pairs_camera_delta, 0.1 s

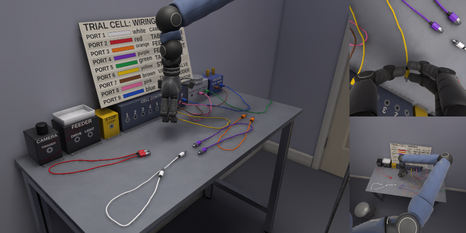R -11 10 1050, 0 91 42, -20 42 -89, 3, tips 0 -15 159, 15 8 161, -15 12 160. Camera 505, 0 -91 -41

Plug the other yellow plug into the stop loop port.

position x=-57 y=+8 z=-19 rotation rx=-0.1 ry=+10.3 rz=+5.2 grip=-3 thumb thumb_x=+0 thumb_y=+10 thumb_z=-6 index index_x=+0 index_y=-10 index_z=-6 middle middle_x=+0 middle_y=-8 middle_z=-4
